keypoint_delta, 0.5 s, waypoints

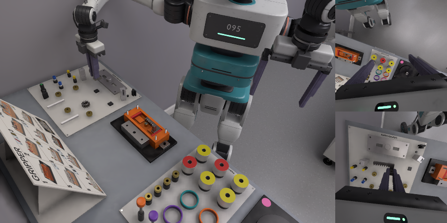R -263 654 856, 0 100 0, 73 0 -69, 12. L 349 439 526, 0 100 0, 96 0 -29, 128. Base. Camera 1613, 5 71 71, 100 -8 0

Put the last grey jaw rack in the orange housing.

R539489465503501480497501520 L500500500 B500500500
